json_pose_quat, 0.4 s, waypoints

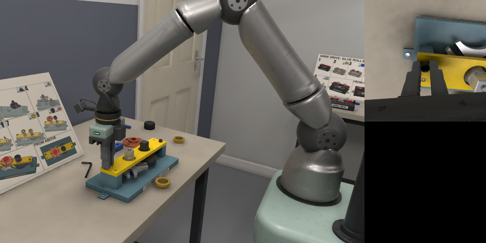R 548 193 948, 0 0 -100, 16 -99 0, 12. Camera 52 833 1360, 38 -86 -33, -90 -43 8
{"arm": {"position": [0.548, 0.193, 0.948], "rotation": [0.000, 0.997, 0.080, 0.001], "gripper": 0.012}}

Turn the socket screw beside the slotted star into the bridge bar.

{"arm": {"rotation": [0.000, 0.984, -0.180, -0.003], "gripper": 0.011}}
